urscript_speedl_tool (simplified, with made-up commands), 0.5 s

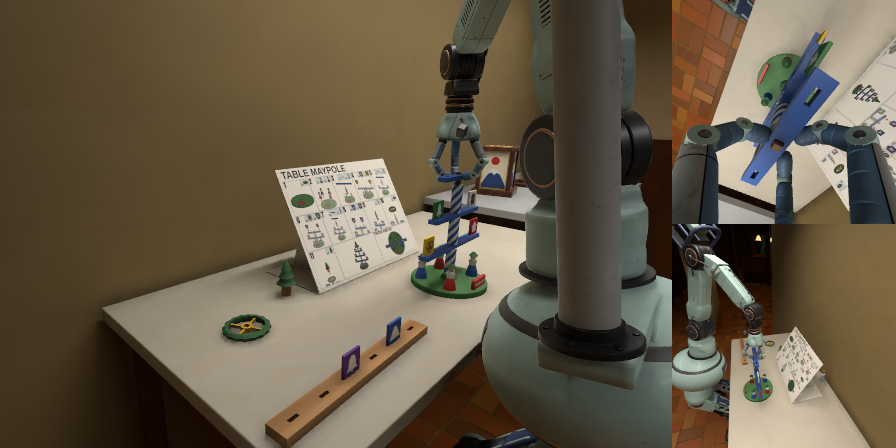R 278 139 920, 5 100 3, -75 2 66, 26, tips 0 -24 132, 17 10 131, -17 10 132. Base. Camera 393, 1 26 96, 100 -2 0

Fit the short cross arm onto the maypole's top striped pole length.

speedl(in_tool([0.001, 0.001, 0.022, 0.00, 0.00, 0.00]), a=5)
rq_move(236)
set_thumb([0.000, 0.000, 0.000])
set_index([0.000, 0.000, 0.000])
set_middle([0.000, 0.000, 0.000])
set_base([0.000, 0.000, 0.000])
